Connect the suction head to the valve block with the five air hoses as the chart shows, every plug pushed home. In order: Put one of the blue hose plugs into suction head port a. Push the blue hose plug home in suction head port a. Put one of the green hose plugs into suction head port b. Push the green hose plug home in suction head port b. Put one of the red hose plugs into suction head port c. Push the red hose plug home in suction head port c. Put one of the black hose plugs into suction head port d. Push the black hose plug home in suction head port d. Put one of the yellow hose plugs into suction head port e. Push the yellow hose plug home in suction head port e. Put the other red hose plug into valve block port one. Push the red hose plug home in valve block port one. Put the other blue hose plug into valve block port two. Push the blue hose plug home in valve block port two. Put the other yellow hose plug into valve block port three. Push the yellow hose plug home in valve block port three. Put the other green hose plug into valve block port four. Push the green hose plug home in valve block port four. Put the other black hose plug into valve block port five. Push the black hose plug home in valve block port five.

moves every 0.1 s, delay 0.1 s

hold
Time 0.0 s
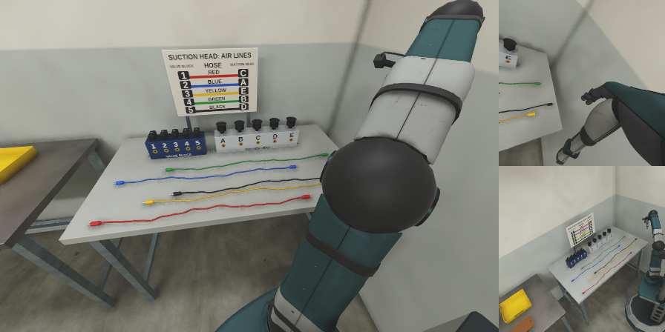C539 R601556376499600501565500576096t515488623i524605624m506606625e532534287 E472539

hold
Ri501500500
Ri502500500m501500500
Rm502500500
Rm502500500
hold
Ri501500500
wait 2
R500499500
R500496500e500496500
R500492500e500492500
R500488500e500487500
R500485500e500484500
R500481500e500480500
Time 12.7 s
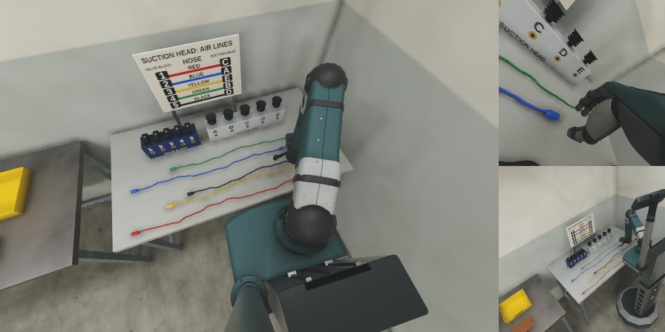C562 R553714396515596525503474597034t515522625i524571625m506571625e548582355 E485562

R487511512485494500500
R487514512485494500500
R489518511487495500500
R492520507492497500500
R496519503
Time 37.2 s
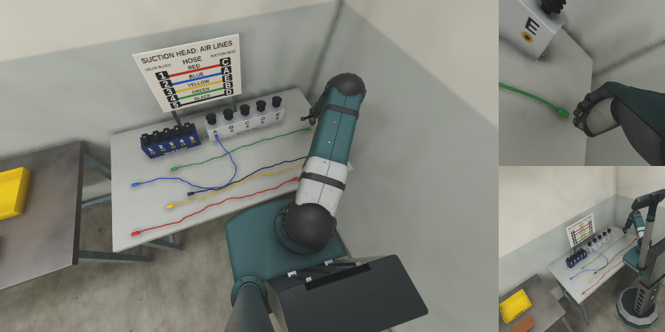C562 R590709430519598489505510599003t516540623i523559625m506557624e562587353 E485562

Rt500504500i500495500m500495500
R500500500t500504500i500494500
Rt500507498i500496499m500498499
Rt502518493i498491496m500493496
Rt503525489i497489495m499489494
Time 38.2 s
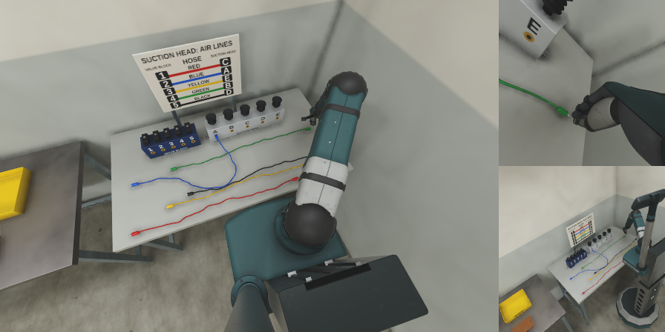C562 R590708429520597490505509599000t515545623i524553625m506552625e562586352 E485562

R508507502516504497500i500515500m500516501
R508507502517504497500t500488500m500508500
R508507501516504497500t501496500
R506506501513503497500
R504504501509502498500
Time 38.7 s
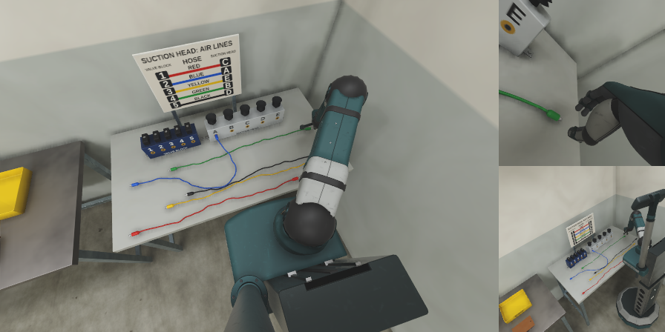C562 R594711431525596515513482597034t515522624i524571625m506571625e564590352 E485562

R502502501505501499500
hold
hold
hold
R497503502496499502500t500503500i500499500m500499500
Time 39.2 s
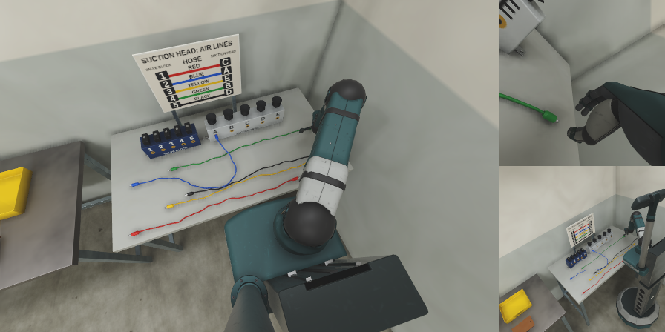C562 R595712432527594522514473595035t515522624i524572625m506572625e565592353 E485562

R494507505492499503500t500507499i500497499m500497499
R490510509489498505500t500501500i500499500m500499500
R488513511486498505500
R489516511486498505500
R490520508488498504500
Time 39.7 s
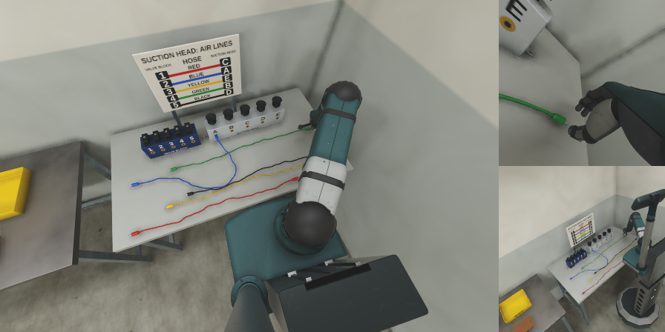C562 R592716435521597509513488598031t515525624i524570625m506570625e563595354 E485562

R493520505493499502500
R497519502
R499516500500500500500
R500513500
R500507500
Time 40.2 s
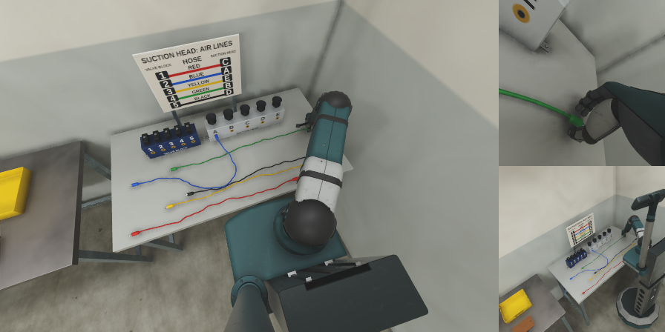C562 R589726436517598498511500599032t515524624i524571625m506570625e562605356 E485562

hold
hold
R501505498499505504500t500504500i500497501m500495500
R501505498500509507500
R501505498500508506500t500504500i500497500m500495500
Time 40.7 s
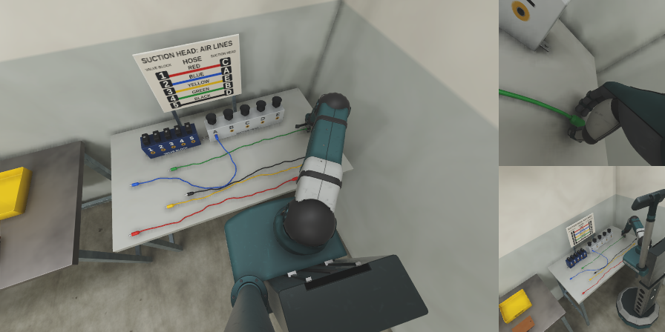C562 R589727437516599499513499599030t515524624i523568625m506570625e562606356 E485562

Rt500499500i501500500m501500500
Rt502517495i499491498m500492497
Rt504532487i498483494m499485493
Rt504536484i498480493m499483492
Rt502525488i499486495
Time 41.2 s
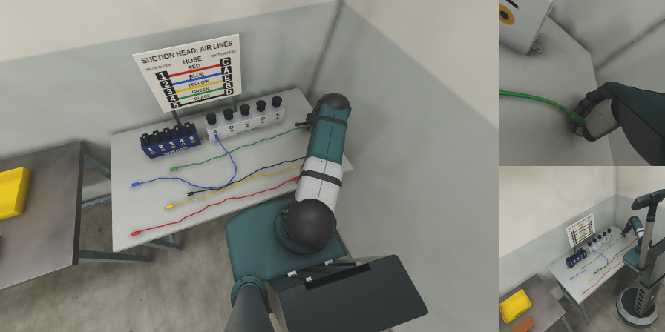C562 R589727437511599499520499598012t516536622i523562624m506562624e562606356 E485562

Rt502522490i499488496m500486494
Rt501522491
Rt501521491m499487494
hold
hold
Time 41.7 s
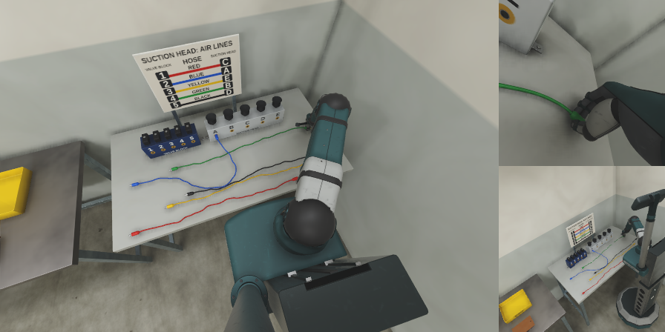C562 R589727437511599499520499598011t516536622i524561624m507562624e562606356 E485562

R500503498
R500502498
R500500498
R500496498
R501485499499500500500
R501472499499499499500
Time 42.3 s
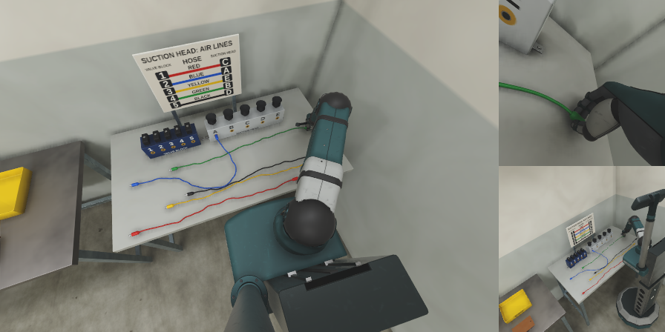C562 R589726436510599498520500598011t516536622i524561624m507562624e562605356 E485562

R502464494496495497500t500516494i498492497m499490496
R504463487492490495500t499512496i498493498m499492497
R505465484489487493500t500514495m499491497
R505468482488485493500t500517493i499491497m500490496
R505470482488485494500t501521491i499490496m500489495
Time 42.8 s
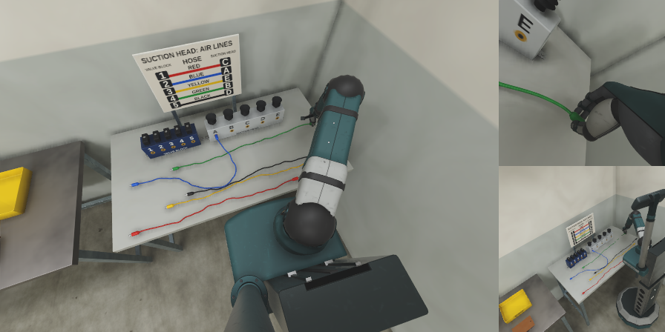C562 R591709431519598489506510599012t516535623i523561624m506561624e562589353 E485562

R506470482488485494500t501522491i499489496m500488495
R506471482488484495500t501524490i499488496m499486494
R504471481488483495500
R498474482489483496500
R490479482490483496500
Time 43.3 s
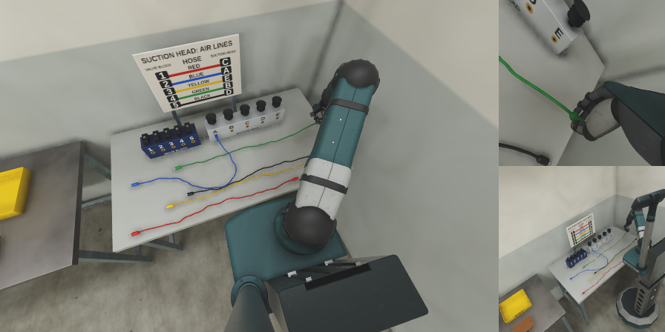C562 R593694421534592478480530593011t516535623i524560624m506561624e562576348 E485562

R479486484491482497500
R469492485492482498500
R458499488493482498500t500523491m499487495
R449504489494481498500t500520492i498490497m499489495
R443508490495481499500t499516495i498493498m500491496
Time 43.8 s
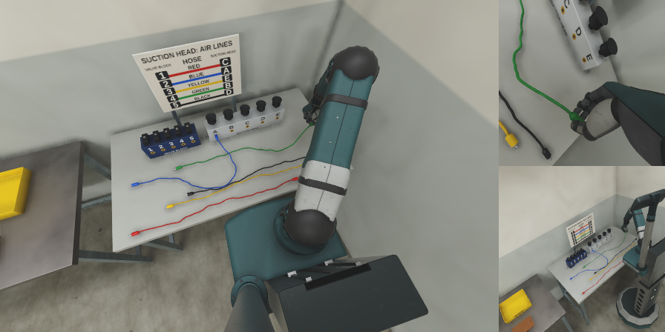C562 R579689414545587479454543578011t516535623i524560624m506561624e555567345 E485562

R442509491496481499500
R441510491496481499500t500519493i499491497m500489495
R441510491496481499500t500517494i499493498m499491496
R442509491496481499500
R442509491496481498500t501520492i498492497m499489495
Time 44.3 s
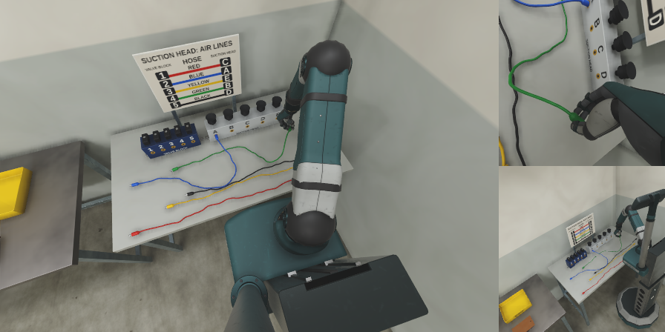C562 R550693409553584490433549555011t515534623i523560625m506561624e541565347 E485562

R442509490496481498500t500517494i499493498m500491496
R443510490497481498500
R444510491497480498500
R444509491497480498500
R445509492497481498500t500518493i499492497m499490496
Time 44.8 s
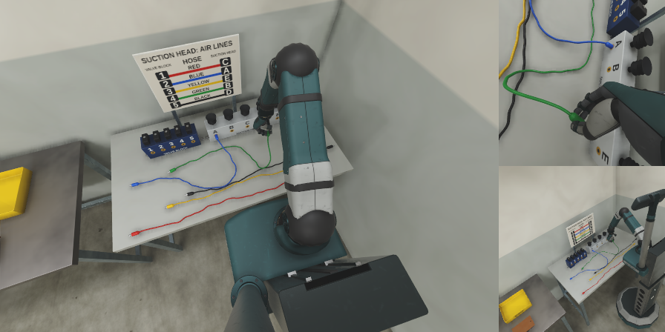C562 R522698405557582505420554525011t515534623i523560625m507561624e525567348 E485562

R445511492497481498500
R447515495497481498500t501521492i499491497m499488495
R449518497497481498500t502524490i498490496m499487494
R453524502497481497500t502526489i498489496m499486493
R456530507496481497500t502527488i498488495m499485493
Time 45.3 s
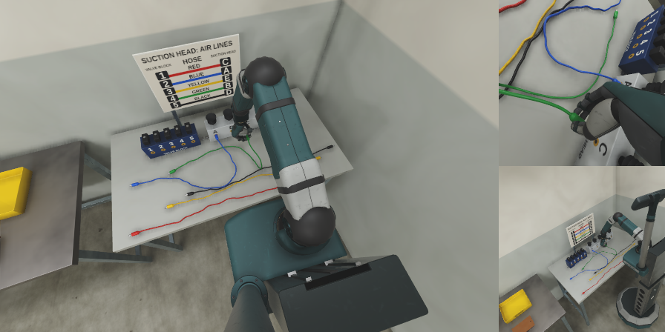C562 R495705404556581519419558494011t515535623i523560625m506561625e509574348 E485562

R464530509497484498500
R473525508498488498500
R485514505499493499500
R494505502
hold
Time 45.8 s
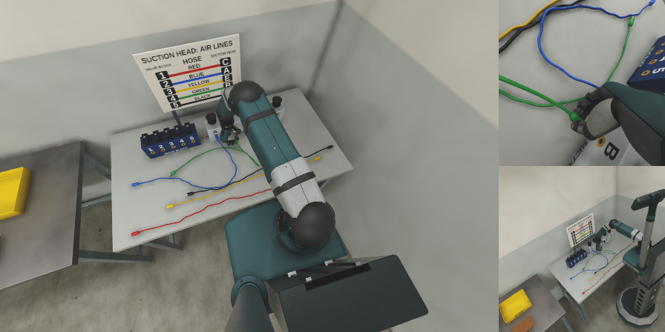C562 R481717407554580527424560474011t515535623i523560624m506561625e499591351 E485562

R500500500
hold
hold
hold
hold
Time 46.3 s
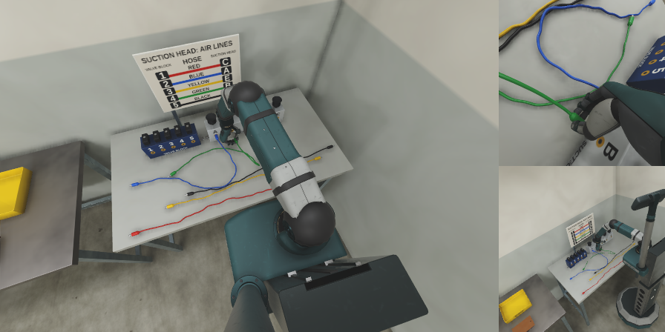C562 R480717408553580528424560474011t515535623i523560624m506561625e498592351 E485562

R497500509501501501500
R493500518502502501500
R492500521502503501500
R493500519
R495500514
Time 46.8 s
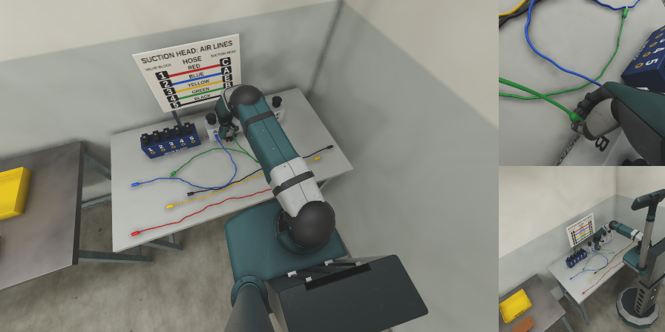C562 R478717414553580527423559477011t515535623i523560624m506561625e498596351 E485562

R497499510
R498500507
R498500506
R498500504
hold
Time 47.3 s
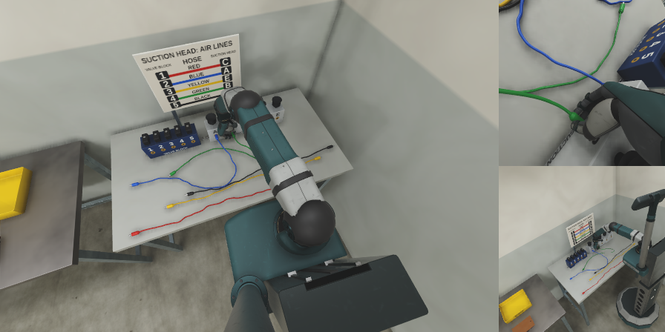C562 R476717418553580527423559477011t516535623i524560625m506561625e498600353 E485562

hold
R500500500
R501500497
R501501497
R501502498
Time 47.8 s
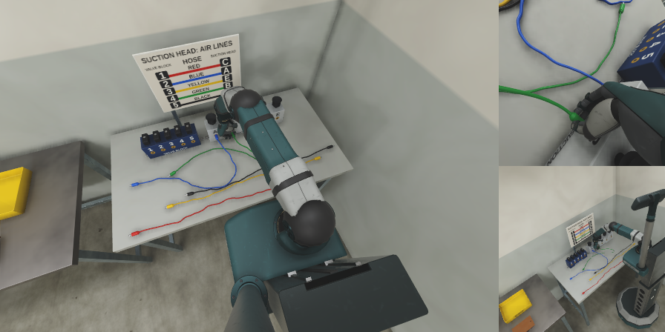C562 R477717417553580528423559478011t515535623i523560624m506561625e498600352 E485562

R500501501
R499501504
R499500504
R499500504
hold
